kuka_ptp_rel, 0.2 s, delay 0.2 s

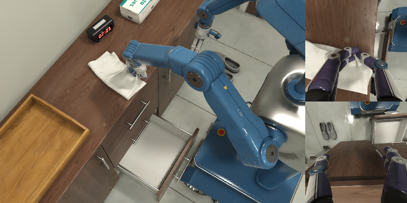R joints 149 -4 111 5 -37 -91, 501 -211 801, 0 -1 -100, 1 100 -1, 126, tips 0 -75 146, 12 74 147, -12 74 147. L joints 131 -12 72 21 -50 -7, 661 89 821, 12 -17 -98, -99 6 -13, 0, tips 0 7 145, 12 -1 145, -12 -8 146. Torso joints 556. Camera 213 629 1955, 25 -36 -90, -85 -53 -2

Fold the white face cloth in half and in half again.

R: PTP_REL {A1 0.14, A2 0.04, A3 0.19, A4 -0.02, A5 0.10, A6 -0.02}
L: PTP_REL {A1 1.33, A2 0.38, A3 0.40, A4 -0.26, A5 -0.93, A6 -0.04}
